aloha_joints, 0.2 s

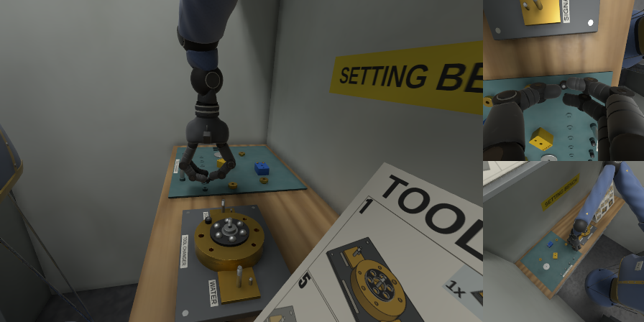R joints 118 33 -120 126 -65 11 26, 608 -130 51, 0 0 -100, -89 45 0, 4, tips 0 -15 159, 15 14 161, -15 9 159. Torso joints 618. Camera 394 -649 328, 49 79 -37, 86 -51 5
[2.063, 0.576, -2.094, 2.204, -1.142, 0.187, 0.454, 0.03, 0.000, -0.015, 0.159, 0.015, 0.014, 0.161, -0.015, 0.009, 0.159, 0.618]

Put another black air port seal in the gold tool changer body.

[2.110, 0.673, -2.120, 2.218, -1.170, 0.211, 0.610, 0.00, 0.000, -0.013, 0.157, 0.015, 0.011, 0.159, -0.015, 0.010, 0.159, 0.617]
